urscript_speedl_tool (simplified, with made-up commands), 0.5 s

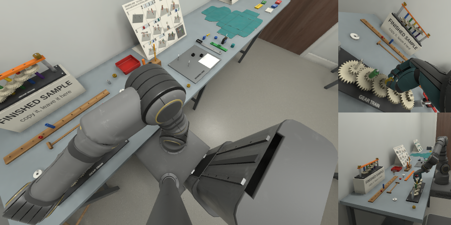R -339 462 25, -3 100 2, -59 -3 80, 6, tips 14 29 104, 21 48 106, 5 47 105. Base. Camera 551, 0 90 44, 100 0 0

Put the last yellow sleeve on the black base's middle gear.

speedl(in_tool([0.000, 0.000, 0.008, 0.00, 0.00, 0.00]), a=5)
rq_move(255)
set_thumb([0.000, 0.000, 0.000])
set_index([0.000, 0.000, 0.000])
set_middle([0.000, 0.000, 0.000])
set_base([0.000, 0.000, 0.000])
